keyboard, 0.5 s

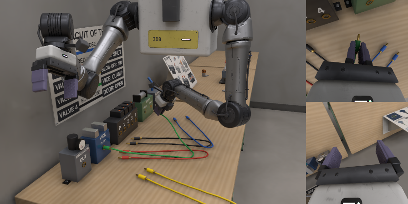R -250 193 683, 2 87 -49, -42 -43 -80, 94. L 19 492 1323, -37 83 43, 75 0 66, 13. Base. Camera 585, -1 32 95, 100 2 0

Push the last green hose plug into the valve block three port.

L> a40 f4 s49 q19 x13
